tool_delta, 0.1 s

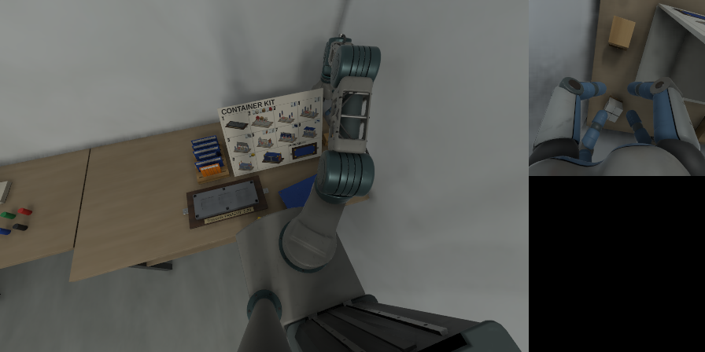R 263 684 720, 3 100 -5, -95 5 30, 56, tips 0 -37 158, 37 0 158, 0 38 157, -38 0 157. Base. Head -17 62. Camera 787, 0 88 47, 100 0 0

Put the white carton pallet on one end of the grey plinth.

R500500500500500500501t500500499i500500500m500500500r500500500 B500500500
